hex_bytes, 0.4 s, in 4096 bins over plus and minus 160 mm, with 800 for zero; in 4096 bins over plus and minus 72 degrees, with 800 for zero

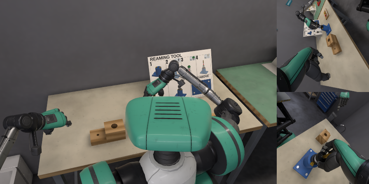R 79 719 782, 0 100 3, -91 1 -41, 34, tips 15 22 124, 21 71 126, 4 71 126, -12 64 122, -28 66 109. L -330 650 554, -25 87 42, -85 1 -53, 41, tips 16 -9 125, 15 -84 126, 7 -44 74, -9 -40 66, -21 -39 60. Base. Camera 879, 0 64 77, 100 0 0

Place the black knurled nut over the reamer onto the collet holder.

800803852800800800D41800800800800800800800800800800800800800800800800800800800800800946800800800800800800800800800800800800800800800800800800
